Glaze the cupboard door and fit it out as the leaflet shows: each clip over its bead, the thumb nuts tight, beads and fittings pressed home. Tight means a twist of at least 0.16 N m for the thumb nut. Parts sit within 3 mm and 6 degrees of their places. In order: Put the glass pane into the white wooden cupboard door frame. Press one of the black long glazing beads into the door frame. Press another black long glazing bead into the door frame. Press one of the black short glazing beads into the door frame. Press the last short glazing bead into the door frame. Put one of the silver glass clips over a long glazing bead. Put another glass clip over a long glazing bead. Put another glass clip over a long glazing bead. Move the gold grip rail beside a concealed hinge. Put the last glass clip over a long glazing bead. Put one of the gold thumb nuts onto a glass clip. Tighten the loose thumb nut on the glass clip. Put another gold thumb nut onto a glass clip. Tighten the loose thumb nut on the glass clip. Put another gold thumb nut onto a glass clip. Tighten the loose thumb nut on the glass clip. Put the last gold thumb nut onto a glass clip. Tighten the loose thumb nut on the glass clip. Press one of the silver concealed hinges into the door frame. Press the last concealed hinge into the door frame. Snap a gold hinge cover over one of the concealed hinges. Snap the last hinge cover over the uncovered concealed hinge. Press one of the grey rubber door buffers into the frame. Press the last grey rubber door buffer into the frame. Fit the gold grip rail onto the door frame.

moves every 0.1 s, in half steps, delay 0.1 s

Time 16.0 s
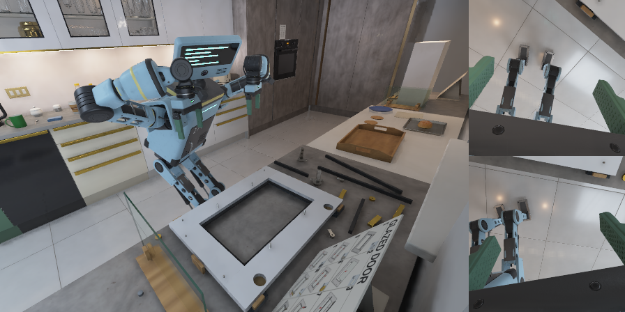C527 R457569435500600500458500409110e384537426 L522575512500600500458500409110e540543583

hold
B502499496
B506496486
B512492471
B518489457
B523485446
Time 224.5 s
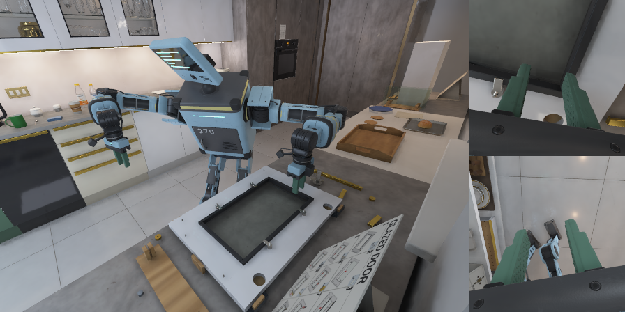C527 R370614459500600500416500554040e335553528 L559630420500600500571500570036e609575480

L601502509e520474557
L603502507
L601502507500502500500
L603502507
L601504507
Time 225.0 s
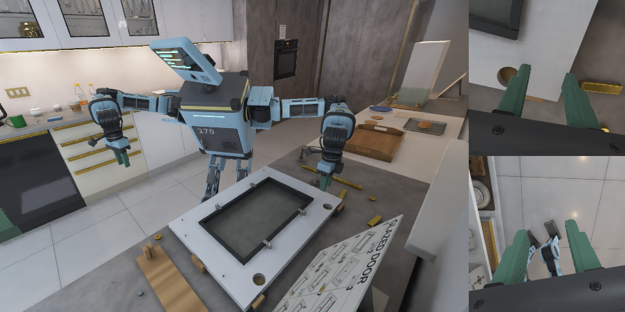C527 R370613459500600500416500554040e335553528 L587630422499600500571500570036e613568494

L597508505
L596514503500502498500e503498514
L596518503e503506508
L594528501500502500500
L592536501500502500500
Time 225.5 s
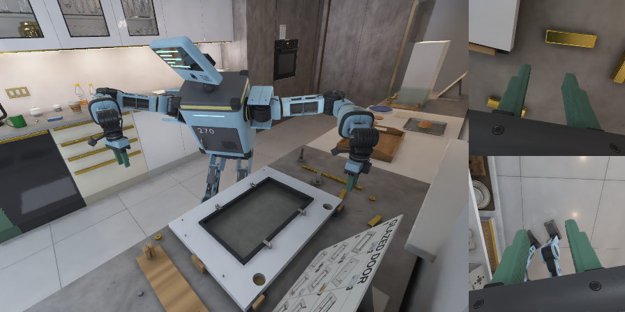C527 R370613459500600500416500554040e335552528 L613633424500600500572500569036e614566500

L580538498500502498500
L568534497500502498500
L550528498
L536518499498502500500
L524510500
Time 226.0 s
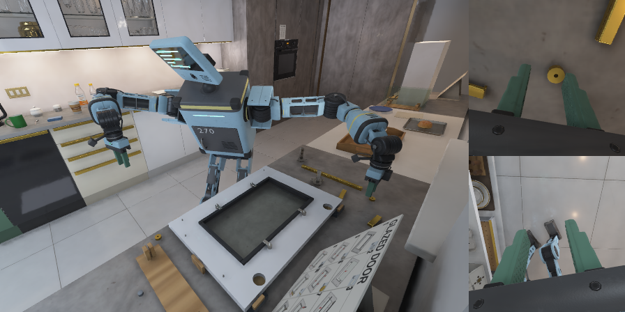C527 R370614459500600500416500554040e335552528 L633642424500600501574500568036e614569495

L514506499
L504504500500500498500
L502502500
hold
hold
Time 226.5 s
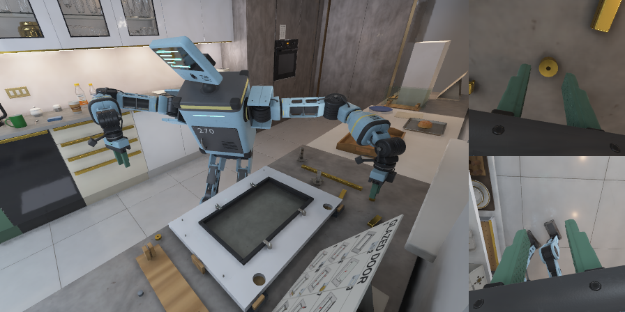C527 R370614459500600500416500554040e335552528 L637644424500600500574500567036e614569494

L498508502500492500500
L498518502500482500500
L498526502500476500500
L500528502500474500500
L500520502500480500500
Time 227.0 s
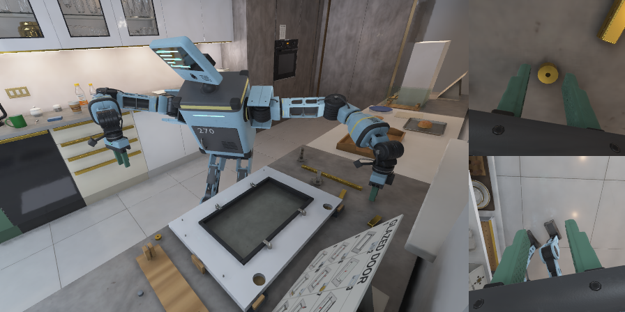C527 R370614459500600500416500554040e335552528 L637648424500600500564500576036e613569494

L500510502500490500500
L498504500500496500500
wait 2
L500500500
L500500500500500500494
hold
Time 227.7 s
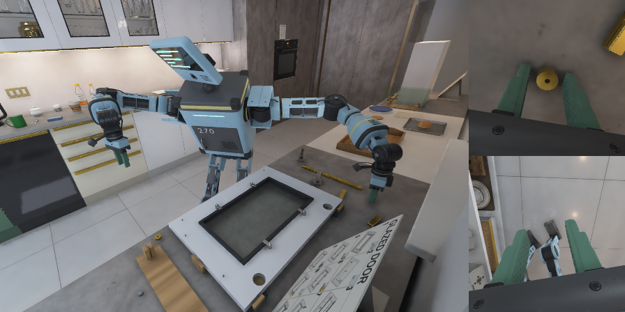C527 R370614459500600500416500554040e335552528 L637650424500600500558500581036e613570493

hold
L500500500500500500494
hold
L500500500500500500494
hold
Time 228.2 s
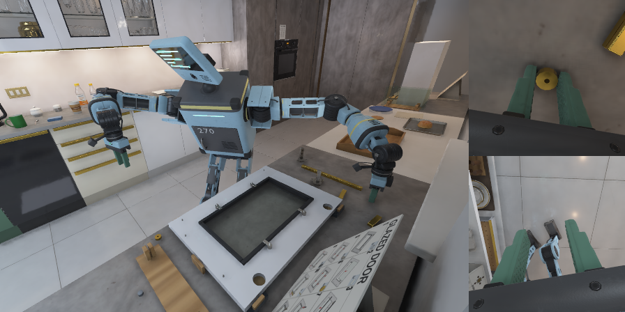C527 R370614459500600500416500554040e335552528 L637650424500600500558500581024e613570493

hold
hold
L500500500500500500494
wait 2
L500474502
L496448502
L482428501
L460428499500502502500e504490524
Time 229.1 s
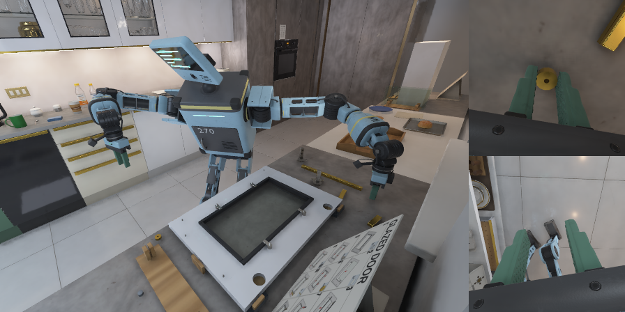C527 R370614459500600500416500554040e335552528 L637645424500600500558500581022e614568495

L434440503500504502500e504492528
L412462506502506500500
L402478507
L398490505500504502500
L398494503500506502500
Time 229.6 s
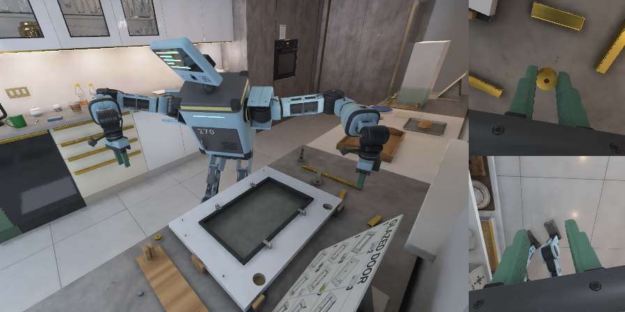C527 R370613459500600500416500554040e335553528 L618631425501600500561499579022e614565501

L400494501500506502500
L398492503500506502500e499512486
L396490505
L394490507502504500500
L396494509502506500500
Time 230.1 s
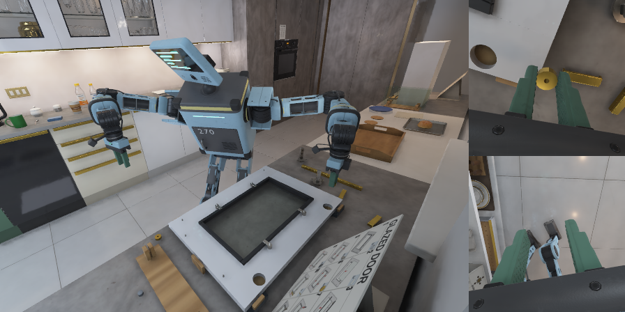C527 R370614459500600500416500554040e335553528 L590629426500600500565500576022e614566499

L399498513
L399500519500504502500
L402502525500506502500
L402502529500506500500
L402500531500504500500
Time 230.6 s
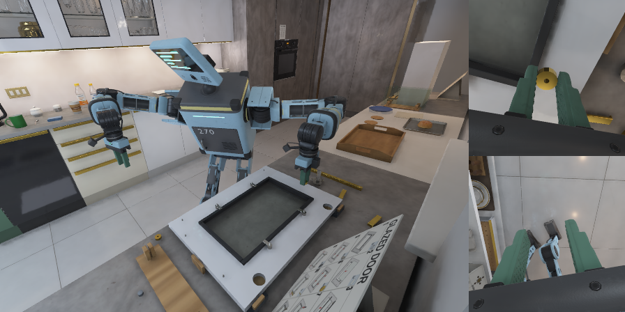C527 R370613459500600500416500554040e335553528 L563628431500600500568500573022e612570490

L402500531500504502500
L404502531500506502500
L406504531502506500500e463532428
L406502533502504500500e457532425
L406500533500504500500e446532422
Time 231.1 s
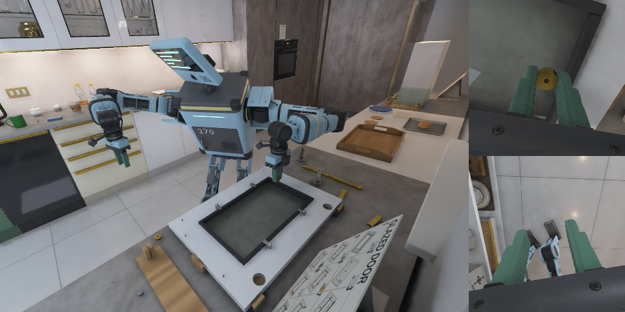C527 R370613459500600500416500554040e335552528 L537629439500600500571500570022e605579473

L418502530500504500500
L429500523500504502500
L447502520
L463502515500502500500
L476500508
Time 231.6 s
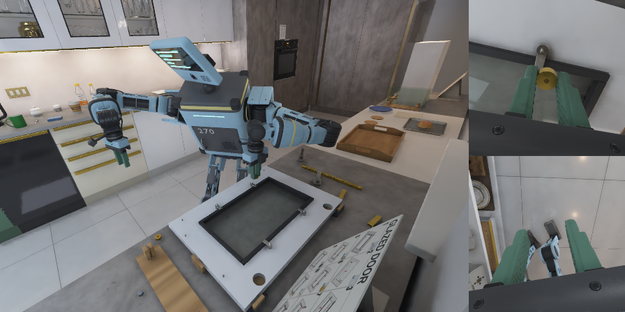C527 R370614459500600500416500554040e335553528 L516629446500600500574500568022e592586456

L486500503
hold
hold
L500500500
hold
hold
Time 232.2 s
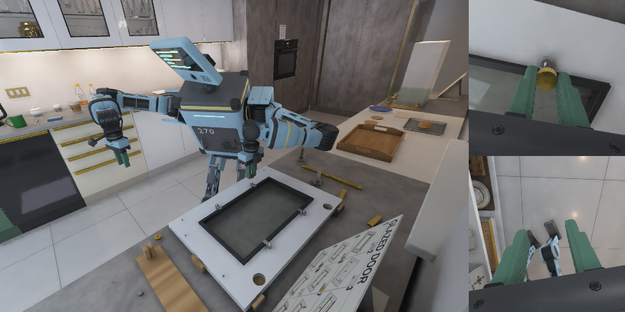C527 R370614459500600500416500554040e335553528 L512629447500600500574500567022e588588453

hold
L500502500
L502506500
L502510498
L502510498
L502510500
L500512500
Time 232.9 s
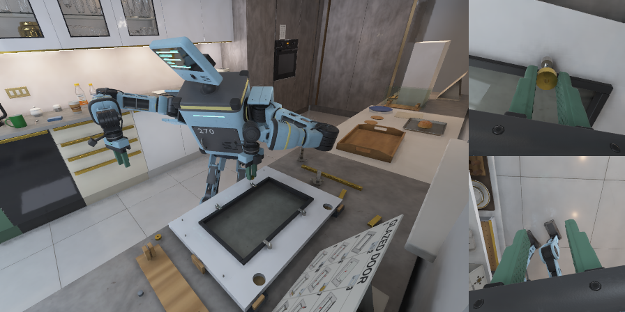C527 R370614459500600500416500554040e335553528 L513631447500600500574500567022e589589453

L500512500
L500510500
L500508500
L500508500
L500506498
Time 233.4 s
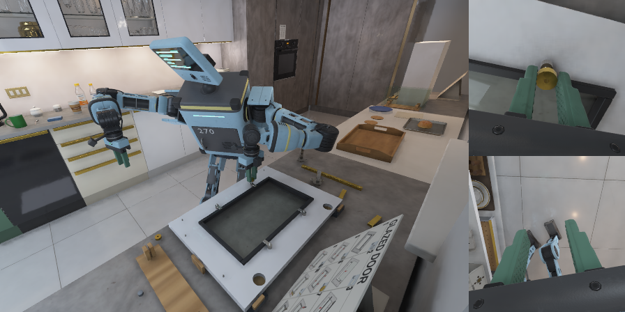C527 R370614459500600500416500554040e335553528 L513634447500600500574500567022e589590454

L500504500
L500504500
L500504500
L500504500
L500504500
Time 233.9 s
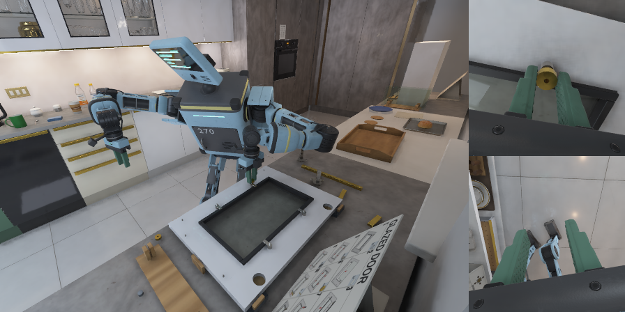C527 R370614459500600500416500554040e335553528 L513635447500600500574500567022e589590454

L500500500
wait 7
L500502500
hold
L500504500500502500500
L500504500500524500500
L500504500500556500500
L500502500500574500500
L500502500500580500500
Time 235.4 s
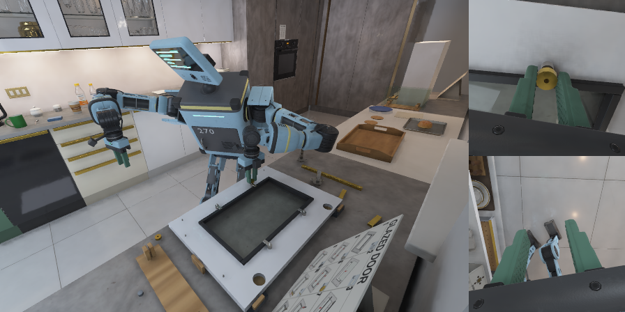C527 R370614459500600500416500554040e335553528 L513635447500600500586500552022e589590454

L500504500500582500500
L500504502500582500500
L502502500500580500500
L500502500500578500500
L500500500500580500500
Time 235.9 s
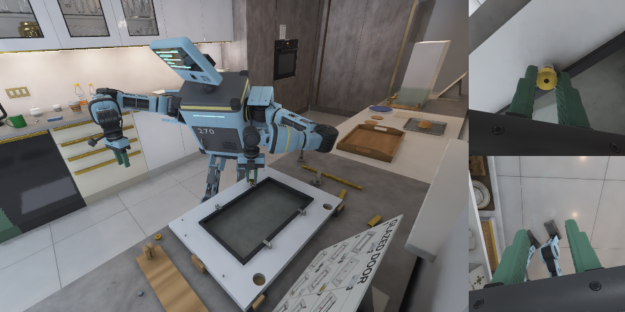C527 R370614459500600500416500554040e335553528 L513636447500600500598500480022e589590454

L500502500500580500500
L500502500500580500500
L500502500500578500500
L500502500500580500500
L500504500500580502500
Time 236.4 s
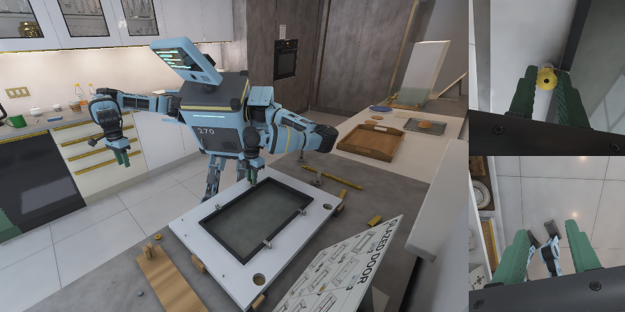C527 R370613459500600500416500554040e335553528 L513636447500600500559500419022e589591454

L500504500500580502500
L500502500500578500500
L500502500500580500500
L500502500500580500500
L500504500500580500500
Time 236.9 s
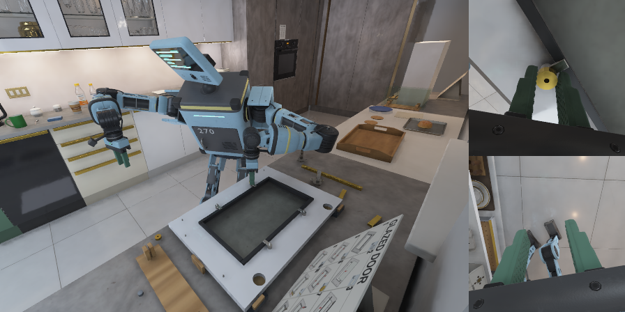C527 R370613459500600500416500554040e335553528 L513637447500600500488500401022e589591455

L498504500500580500500
L498504500500580500500
L500504502500578500500
L500502502500578500500
L500502502500580500500
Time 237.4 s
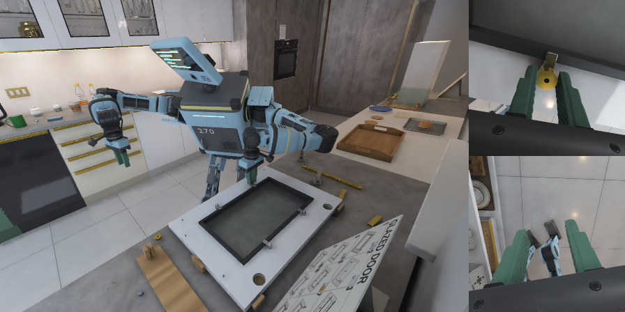C527 R370614459500600500416500554040e335553528 L513637447500600500424500435022e589591454

L500502502500580500500
L500504502500578500500
L500502502502580500500
L500502502502580500500
L500504502500580500500
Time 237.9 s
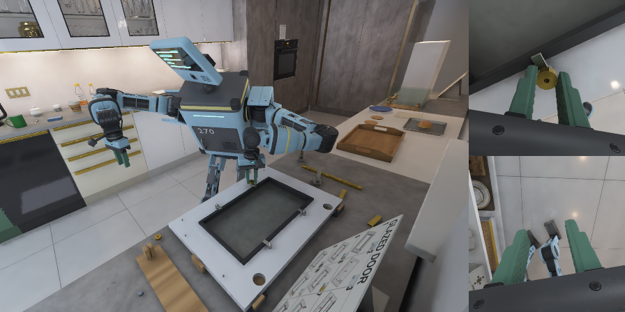C527 R370614459500600500416500554040e335553528 L513637447500600500400500503022e589591454

L500502502500580500500
L502502502502578500500
L502502502502580500500
L502504502500568500500
L502504502500538500500
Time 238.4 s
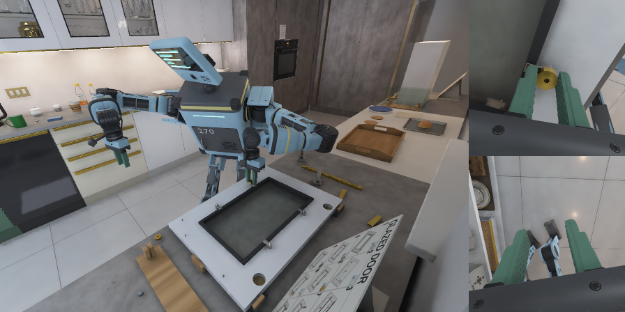C527 R370614459500600500416500554040e335553528 L513637447500600500428500570022e589591454

hold
hold
L502502502
L502500502
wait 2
L502500502500498500506
hold
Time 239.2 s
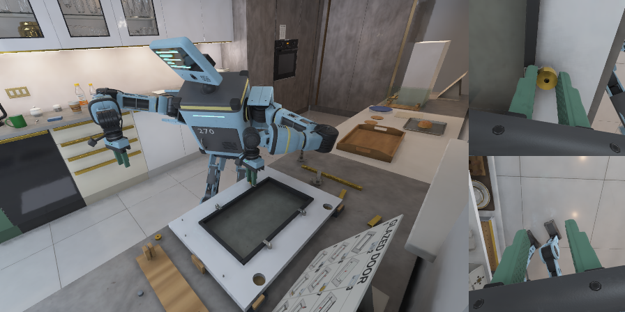C527 R370614459500600500416500554040e335553528 L513637447499600500441500581022e589591454

hold
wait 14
L500500500500500500514
L500500500500500500513
hold
hold
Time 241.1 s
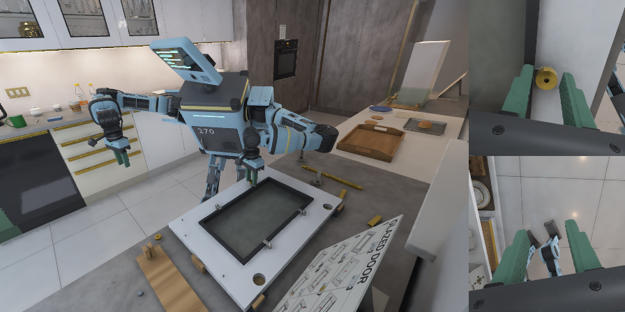C527 R370614459500600500416500554040e335553528 L513637447499600499442500581036e589591454

hold
hold
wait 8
L500500500500486500500
L500500500500462500500
L500500500500444500500
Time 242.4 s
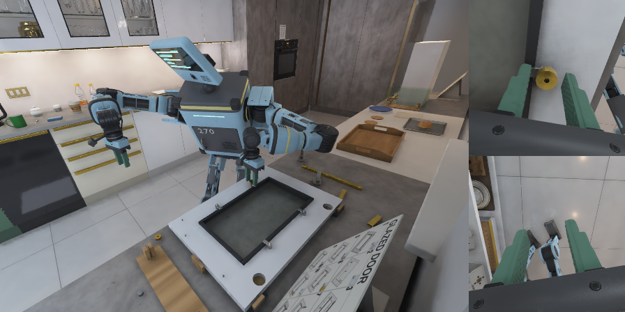C527 R370614459500600500416500554040e335553528 L513637447499600499435500576035e589591454

L500500500500438500500
L500500500500438500500
L500500500500438500500
L500500500500438500500
L500500500500438500500
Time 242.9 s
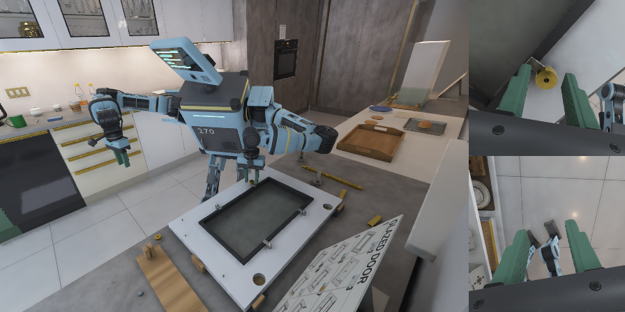C527 R370614459500600500416500554040e335553528 L513637447500600499404500528035e589592454

L500500500500438500500
L500500500500438500500
L500500500500438500500
L500500500500438500500
L500500500500438500500
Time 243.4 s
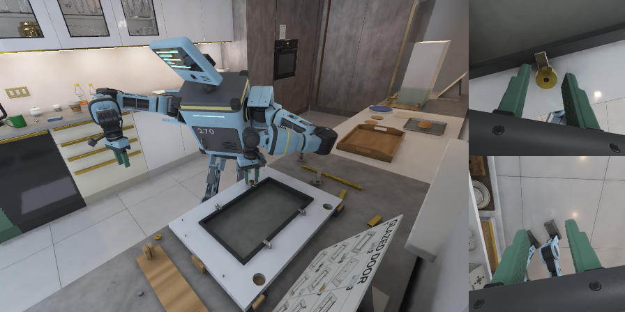C527 R370614459500600500416500554040e335553528 L513637447500600499404500471035e588593454

L500500500500438500500
L500500500500438500500
L500500500500438500500
L500500500500440500500
L500500500500440500500
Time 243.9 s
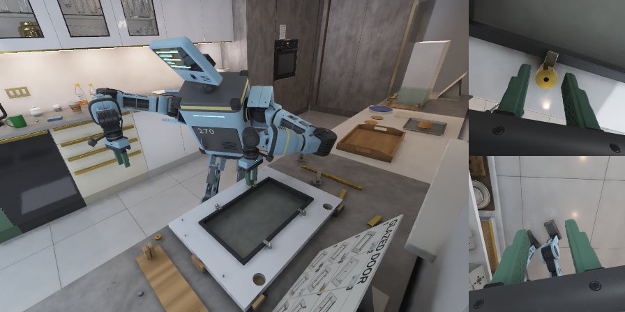C527 R370614459500600500416500554040e335553528 L513637447501600500436500423035e588595454

L500500500502438500500
L500500500502438500500
L500500500500438500500
L500500500500438500500
L500500500500438500500
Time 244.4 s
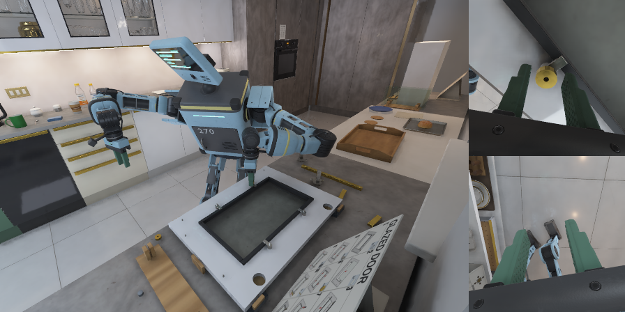C527 R370614459500600500416500554040e335553528 L513637447501600501489501401035e588596455

L500500500500438500500
L500500502500438498500
L500500502500438498500
L500500500500440500500
L500500500500454500500
